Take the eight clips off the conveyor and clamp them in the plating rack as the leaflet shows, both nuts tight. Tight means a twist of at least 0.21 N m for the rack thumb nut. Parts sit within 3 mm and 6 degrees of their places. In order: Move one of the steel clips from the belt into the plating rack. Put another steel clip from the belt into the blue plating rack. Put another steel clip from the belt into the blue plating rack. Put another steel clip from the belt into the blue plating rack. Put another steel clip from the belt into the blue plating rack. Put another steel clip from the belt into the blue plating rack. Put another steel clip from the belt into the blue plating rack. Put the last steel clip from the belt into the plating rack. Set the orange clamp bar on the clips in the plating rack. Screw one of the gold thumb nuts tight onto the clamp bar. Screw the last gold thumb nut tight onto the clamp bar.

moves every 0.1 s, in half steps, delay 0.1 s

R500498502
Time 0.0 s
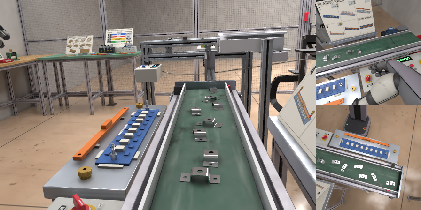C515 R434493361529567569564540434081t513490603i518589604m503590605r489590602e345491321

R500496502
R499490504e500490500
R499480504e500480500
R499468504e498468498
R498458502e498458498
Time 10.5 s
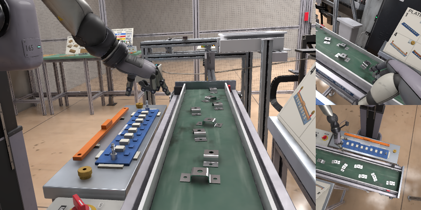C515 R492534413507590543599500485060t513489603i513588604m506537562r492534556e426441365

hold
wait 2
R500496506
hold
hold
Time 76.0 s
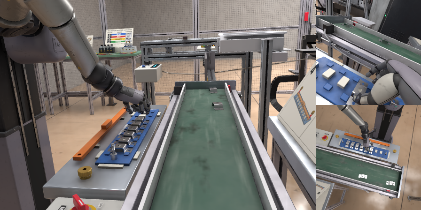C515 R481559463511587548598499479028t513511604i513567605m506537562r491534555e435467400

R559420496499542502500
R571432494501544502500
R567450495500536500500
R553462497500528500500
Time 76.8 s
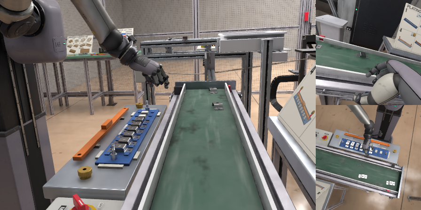C515 R498539461526587541583501445028t513512604i513567605m506537562r491534555e438449411

hold
B500507500
B500520499
B500535499
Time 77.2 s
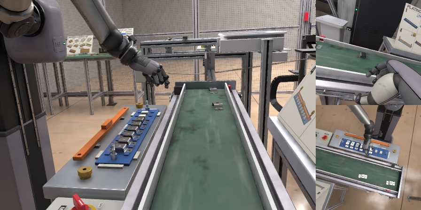C515 R498540462527587541583501445028t513512604i513567605m506537562r491534555e438449412

B501546498
B501554498
B501558498
R499500498500502500500 B500559498
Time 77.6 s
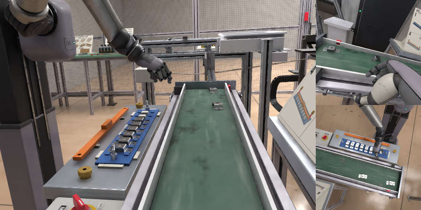C515 R502540484527588540583500444028t513512604i513567605m506537562r491534555e441449431

B500555498
B500548498
B500537499
B500524499
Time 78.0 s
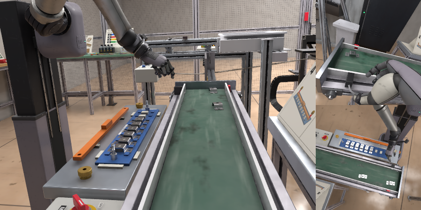C515 R505539506527588540582500443028t513512604i513567605m506537562r491534555e444449455

B500511500
hold
hold
hold
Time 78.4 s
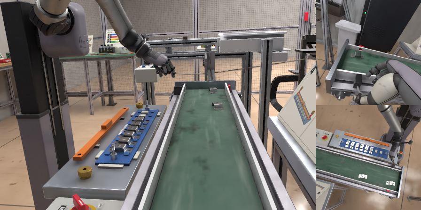C515 R506540510527588540582500443028t513512604i513567605m506537562r491534555e446449461

hold
hold
R511498503500506500500
R523498499500514500500
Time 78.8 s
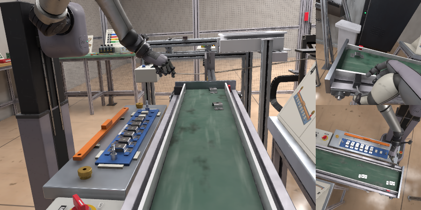C515 R506540510527588540582500443028t513512604i513567605m506537562r491534555e445449461

R537498499500524500500
R548498500498532501500
R555496502498538501500
R559496501498540501500
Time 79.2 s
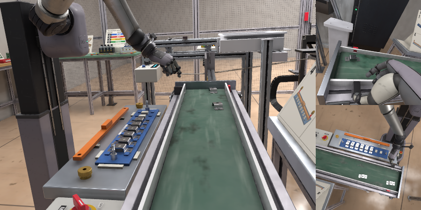C515 R513539509533588535572501431028t513512604i513567605m506537562r491534555e450449466

R561494501500542500500
R561496501500542500500
R561496501498542501500
R559496501498540501500
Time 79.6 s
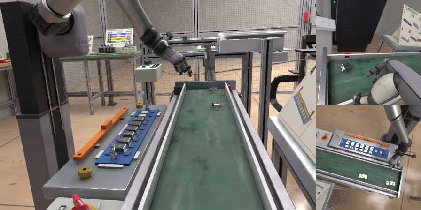C515 R525539508540588525552501415028t513512604i513567605m506537562r491534555e457450475

R559496501498540499500
R559496501499540498500
R561496501500542500500
R561498501500542500500
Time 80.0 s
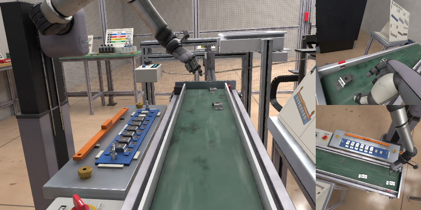C515 R536539508545588514529500404028t513512604i513567605m506537562r491534555e463454485

R557506502498540501500
R551516502498538501500
R536526502500528500500
R521530502499518498500
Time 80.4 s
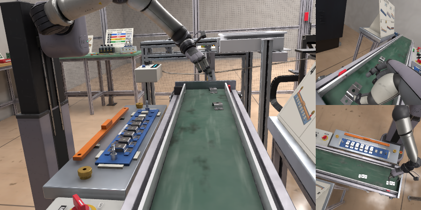C515 R546540507546589502504500400028t513512604i513567605m506537562r491534555e469464495

R508522500499510498500
hold
R498502501
hold
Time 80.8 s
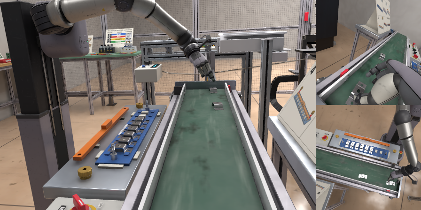C515 R548544507547588499498500400028t513512604i513567605m506537562r491534555e471470499

hold
R501510502t500502500i500498500
R501524502t500504500i500496500
R501540502t500502500i500498500
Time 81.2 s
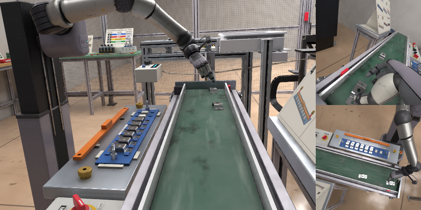C515 R549546507547588499498500400026t513512604i513566605m506537562r491534555e471470499

R500546500t500504500i500496500
R500542500t500499500i500501500
R498528501t500499500i500501500
R499514502t500499500
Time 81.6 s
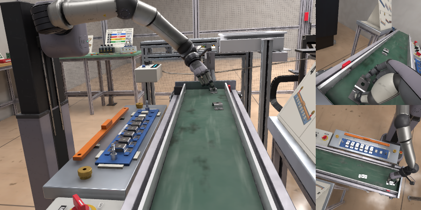C515 R549553507547588499498500400023t513515604i513563605m506537562r491534555e472476501

hold
R498500501
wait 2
Rt500505500i500495500
hold
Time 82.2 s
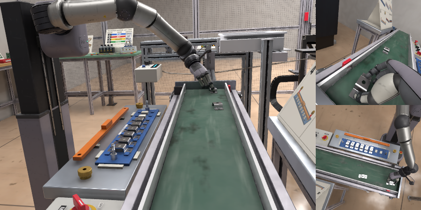C515 R549555507547588499498500400024t513514604i513565605m506537562r491534555e472477501

hold
Rt499504500i500495500
Rt499501500i500497500
Rt499506499i500493499m500500499r500500499
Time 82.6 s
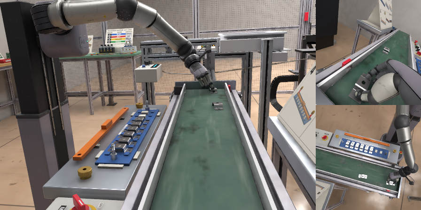C515 R549554507547588499498500400017t514519604i513560606m506537562r491534555e472477501

Rt500510498i501489497m500500497r500500497
Rt500512497i501488496
R499490502t501512497i502486496m500500497
R499470502t500512497m500500497r500500498
R493448498499492498500t500510498i501489498r500500498
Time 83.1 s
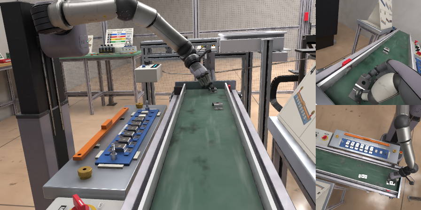C515 R549554507547588499498500400014t513520604i513558605m506537559r491534552e472477501

R483434491500478500500t500506499i501494499m500500497r500500498
R465438481500468500500r500500498
R445458470500462500500i501494499m500500498r500501498
R431480464500458500500t501507499i501492499
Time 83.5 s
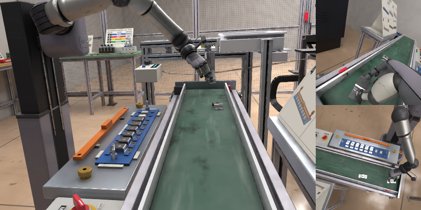C515 R545544505547588505512499401015t513520604i513558605m506537555r491534550e470466494

R424492462500458500500t501509498i501491498m500501498r500501499
R422496463500458500500t501510498i501490498r500501498
R422498463501458502500t501512497i501489497e444466417
R423500465501458502500t501513497i501488497
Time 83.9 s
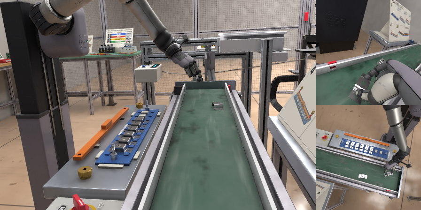C515 R532542498545588517537499407015t513520604i513558605m506538554r491535548e462455480

R425502464501458502500m500500499r500501499
R425506464500458500500
R425510464500458500500
R425514466500458500500
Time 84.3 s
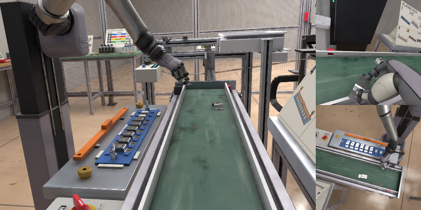C515 R518543492538588528561499420015t513520604i512558605m506538553r491536547e450451465

R427518465500458500500
R429522465500458500500
R429524465501458502500
R430524467501458502500
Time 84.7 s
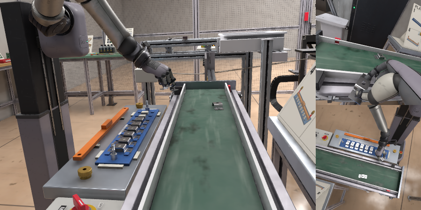C515 R505546485529588537579499439015t513520604i512558605m506538553r491537547e436453451

R430524467500458500500
R430524467500458500500
R430526467500458500500
R437534471500460500500
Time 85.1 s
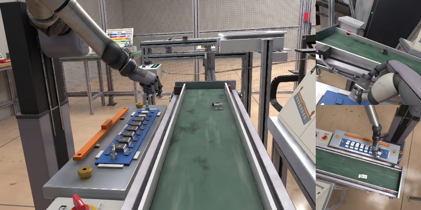C515 R492551479518588544592500462015t513520604i512558605m506538553r491537547e420459442

R447548476500462500500
R464554484501470502500
R481552491
R493538496
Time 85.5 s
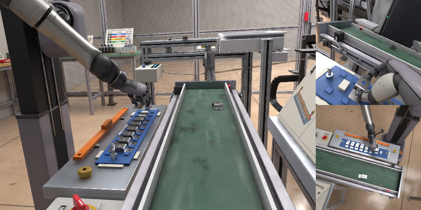C515 R482559475508588547599500483015t513520604i512558605m506538553r491537547e408468437

Rt501510498i502490498
Rt500506499i501494499
Rt500505499i501495499m500500501r500499501
Rm500499502r500499502
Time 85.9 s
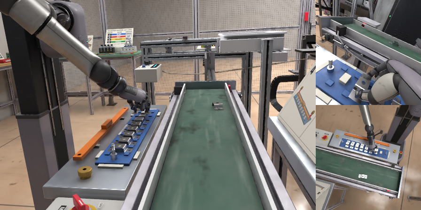C515 R482563474508588547599500484015t513520604i513558605m506538553r491537547e407473436

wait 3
R501500504
hold
R501500504
hold
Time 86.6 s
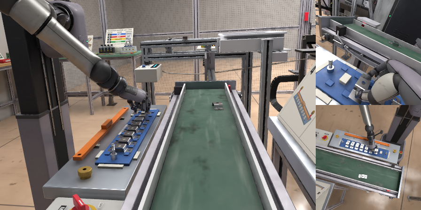C515 R482563474508588547599500484015t513520604i513558605m506537554r491536549e407473436

hold
R502506501
R502512499
R502516499
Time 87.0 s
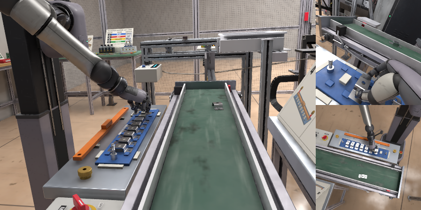C515 R482564474508588547599500484015t513520604i513558605m506537554r491536549e408473436

R500514500
R500512500
R501508502
R501508502
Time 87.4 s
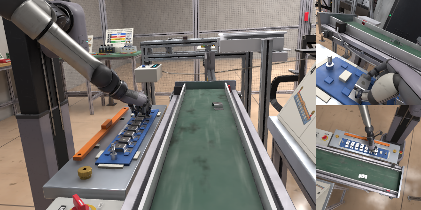C515 R482566474508588547599500484015t513520604i513558605m506537554r491536549e408476436

R501506502
R501504502
hold
Rt501507499m500500501
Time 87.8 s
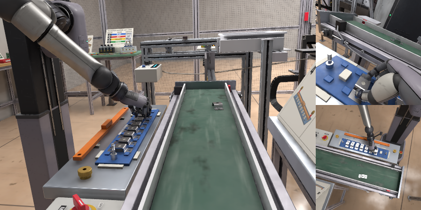C515 R482567474508588547599500484015t513520604i513558605m506537554r491536549e408477436

Rt501508498i501493498
Rt501509498i501491498m500501499r500500499
Rt501508499i501493499
Rt500502500i500498500m500500499r500500499
Rt500499500i500501500m500499501r500500501
Rt500498500i500503500r500500501
Rt500496500i500504500
Rt500495500i500505500
Rt500492500i500508500m500500503r500499503
Rt499493500i500508500m500500505r500499504
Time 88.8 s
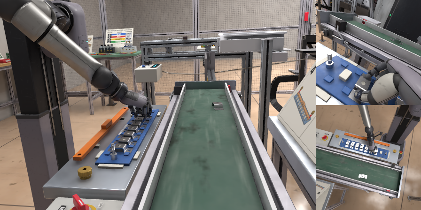C515 R482567474508588547599500484020t514517604i513561605m506537555r491536549e408477436

Rt499494500m500500505r500499505
Ri499504500m500500504r500499504
Rt498497500
Rt499500500i499500500m499500502r500500502
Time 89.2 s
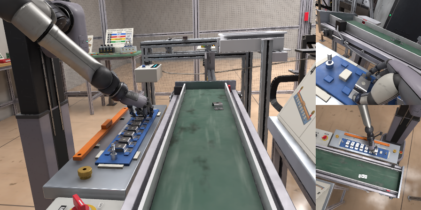C515 R482567474508588547599500484030t513510604i513569605m506537560r491534554e408477436

R499498502t499506500i500495500r500500501
R501488502t501511499i501491499m500500498r500500498
R501474502t501512499i501489499
R504454501500506500500t501513499i501488499
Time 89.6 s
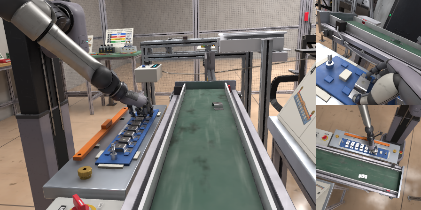C515 R482567474508588547599500484031t512510605i512570605m505537561r491534554e408477436

R510440499500516500500t501514498i501487499m500500497r500500498
R523438493500528500500t501516498i501486499r500500498
R534444488500536500500m500500497r500500498
R545454484500540500500
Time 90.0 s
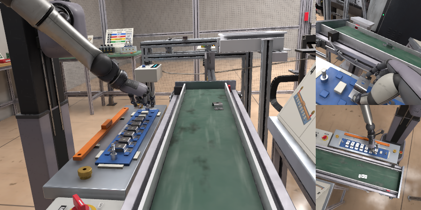C515 R485557473513588546596500472030t513511605i512570606m505537558r491534552e408467437

R554462484500542500500i501485498m500500497r500500498e541462517
R556468483500542500500
R558468483500542500500
R558468483498542501500m500501498r500501498
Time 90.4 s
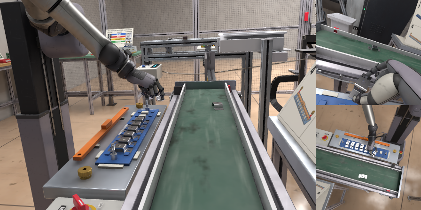C515 R495550470524588541586500449030t513511605i512570605m505537555r491534550e415460440

R558468483498542501500
R558470483498542499500
R559474480499542498500
R561476480499542498500r500501499
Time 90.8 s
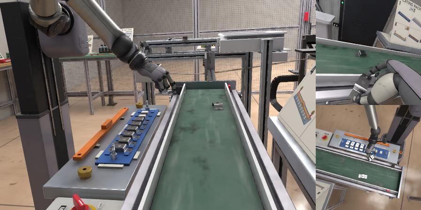C515 R506545466534588533569500428031t513510605i512570605m505538553r491535548e426453446

R561480480500542500500
R563484481500542500500
R564488483500542500500e564496548
R564492483498542501500
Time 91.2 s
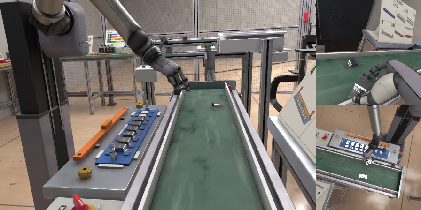C515 R517542461542588523548500412031t513510605i512570605m505538553r491536547e438449455

R563496481498542501500
R563498481498542499500
R565498481499542498500
R563500481499540498500
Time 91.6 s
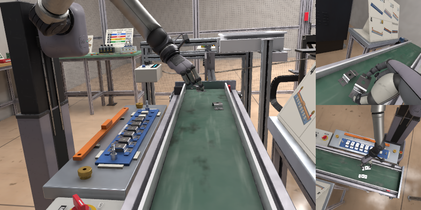C515 R529541457546588511523500403031t513510605i512570605m505538553r491536547e449450464

R560504484500538500500
R548512488500530500500
R535518492500520500500
R520514496
